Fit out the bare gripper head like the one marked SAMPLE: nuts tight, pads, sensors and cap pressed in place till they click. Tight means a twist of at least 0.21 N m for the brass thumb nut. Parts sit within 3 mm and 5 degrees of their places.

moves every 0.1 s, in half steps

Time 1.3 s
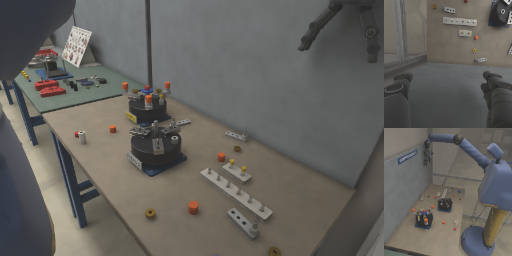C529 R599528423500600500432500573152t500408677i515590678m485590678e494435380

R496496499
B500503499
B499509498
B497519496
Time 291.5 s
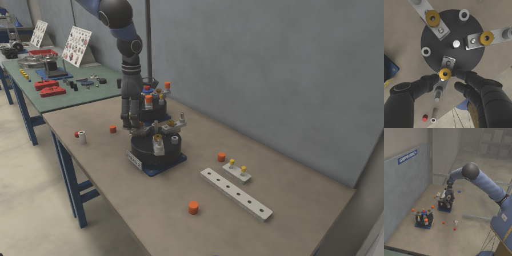C529 R449600435500600499495499400034t500469677i515525678m485526678e355462470

R535496477
R537496471t500506499
R531498466t500510498
R518498463t500513497
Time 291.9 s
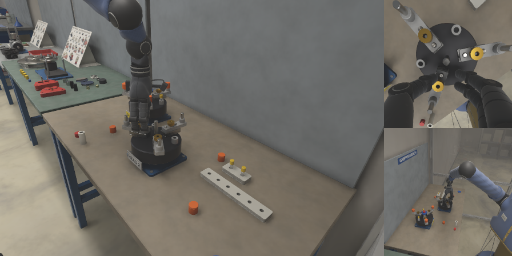C529 R456600431500600500495500400038t500465678i515525678m485526678e364463469

R497496461t500514497
R477496465t500510498e507496495
R466496487t500501500
R461498509t500496501
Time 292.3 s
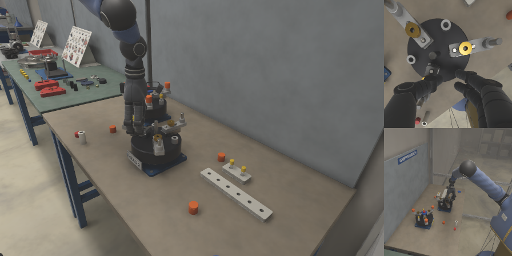C529 R452600425500600500495500400025t500478675i515525678m485526678e364461468

R459498521
R460498526t500492502
R466500531t500489503
R476500535t500487504
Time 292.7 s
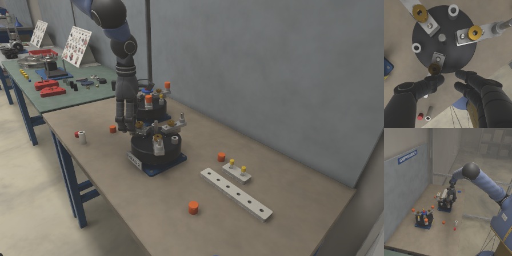C529 R445600430501600500495500400025t500478675i515525678m485526678e355462470

R496498536t500487504
R515498531t500494502e510502501
R528498510t500501500
R533496489t500504499
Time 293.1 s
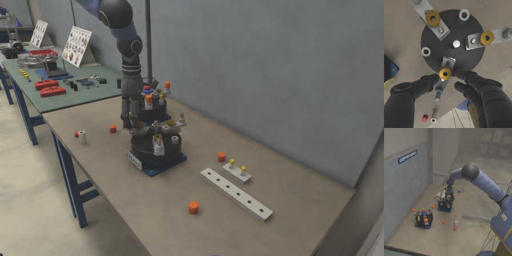C529 R449600435500600499495499400034t500469678i515525678m485526678e355463471

R536496476
R536496473t500506498
R530498468t500510497
R518498463t500513497
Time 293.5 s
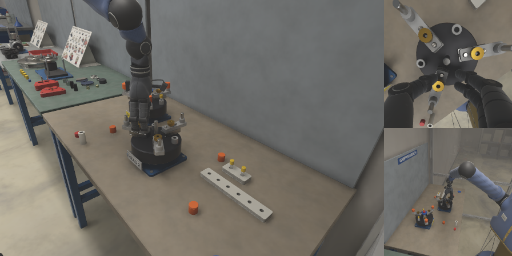C529 R457600430500600500495500400037t500466678i515525678m485526678e364463469

R498496459t500514497
R478496464e507496495
R466496487t500500501
R461496509t500496501
